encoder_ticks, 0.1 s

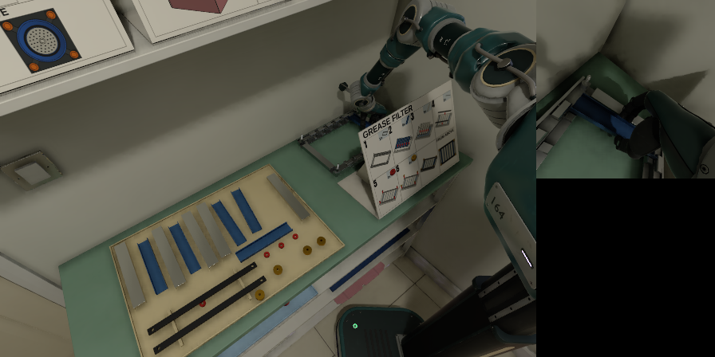R joints 44 86 -119 64 -95 44 -42, 84 -724 881, 0 0 -100, -81 -59 0, 30, tips 15 24 124, 24 69 125, 6 70 125, -10 43 56, -22 42 51. Torso joints 891. Base. Camera 399 218 1649, 8 -65 -76, -100 -5 -7
2549,3027,692,2774,970,2545,1575,30,15,24,124,24,69,125,6,70,125,-10,43,56,-22,42,51,891,0,0,2048

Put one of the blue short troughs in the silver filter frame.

2547,3025,691,2772,972,2542,1575,15,16,30,123,24,67,125,6,68,125,-10,43,56,-22,42,51,891,0,0,2048
